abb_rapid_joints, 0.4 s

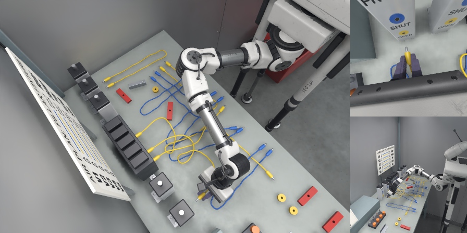R joints 30 103 -95 108 71 -76 84, 790 191 950, 50 -2 -87, -3 -100 0, 13. Torso joints 634. Base. Camera 885 192 1846, -23 -32 -92, -76 64 -3
MoveAbsJ [29.8,103.4,-95.5,107.9,71.1,-76.3,84.5], vmax, fine, tool0;
g_MoveTo 12.7;
Set_torso [634.1];
Set_base [0.0,0.0,0.0];

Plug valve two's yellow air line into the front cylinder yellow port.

MoveAbsJ [28.0,102.0,-96.0,101.0,70.4,-75.0,80.2], vmax, fine, tool0;
g_MoveTo 0.5;
